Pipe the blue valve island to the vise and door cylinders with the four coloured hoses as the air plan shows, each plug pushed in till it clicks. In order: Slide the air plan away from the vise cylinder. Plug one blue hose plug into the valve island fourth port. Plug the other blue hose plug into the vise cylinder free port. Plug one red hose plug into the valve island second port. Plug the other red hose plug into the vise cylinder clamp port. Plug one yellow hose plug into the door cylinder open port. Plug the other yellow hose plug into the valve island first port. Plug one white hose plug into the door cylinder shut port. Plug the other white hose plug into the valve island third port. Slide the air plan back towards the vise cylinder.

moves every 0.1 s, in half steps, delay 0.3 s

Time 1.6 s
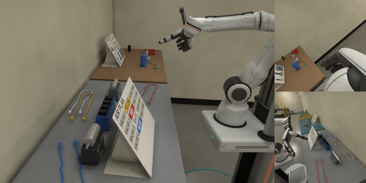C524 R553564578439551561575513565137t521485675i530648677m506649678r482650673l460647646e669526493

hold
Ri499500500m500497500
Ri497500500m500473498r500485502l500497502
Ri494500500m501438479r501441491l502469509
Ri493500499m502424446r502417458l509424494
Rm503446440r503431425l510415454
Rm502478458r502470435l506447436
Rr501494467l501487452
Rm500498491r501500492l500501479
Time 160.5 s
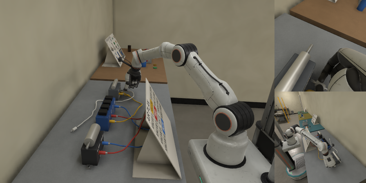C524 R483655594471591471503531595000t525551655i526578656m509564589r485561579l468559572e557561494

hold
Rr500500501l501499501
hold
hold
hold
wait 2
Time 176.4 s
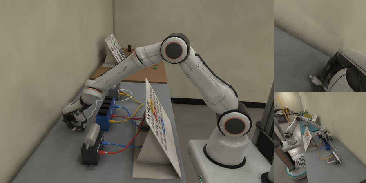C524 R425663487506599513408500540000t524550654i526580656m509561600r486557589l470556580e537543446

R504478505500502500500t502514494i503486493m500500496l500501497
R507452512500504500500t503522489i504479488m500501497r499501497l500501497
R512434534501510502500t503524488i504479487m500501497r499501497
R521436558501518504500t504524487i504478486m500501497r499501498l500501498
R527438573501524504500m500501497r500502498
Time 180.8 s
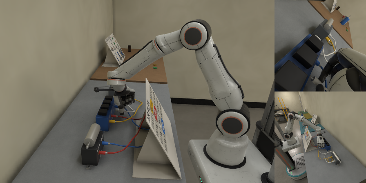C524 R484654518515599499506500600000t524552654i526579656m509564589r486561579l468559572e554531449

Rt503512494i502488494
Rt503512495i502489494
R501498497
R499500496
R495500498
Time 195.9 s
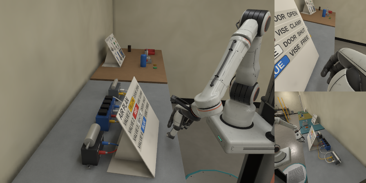C524 R543637458460591506517501599036t520527664i522605665m509562605r486557594l470555585e624520482

R511448500t502499500
R505474502t503499500
R501492502
hold
hold
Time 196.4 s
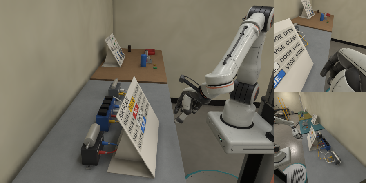C524 R547621457460591506517501599037t520526666i522607667m509562605r486557594l470555585e631518489

hold
hold
hold
hold
hold
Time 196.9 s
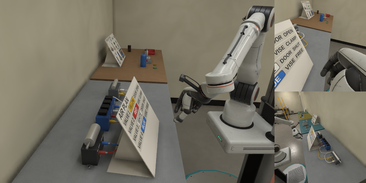C524 R547621457460591507517500599038t521526665i522607667m509562605r486557594l470555585e631518489

hold
hold
hold
hold
hold
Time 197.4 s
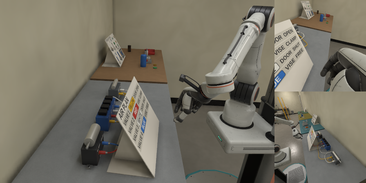C524 R547621457460591507517500599038t521526665i522607667m509562605r486557594l470555585e631518489

done
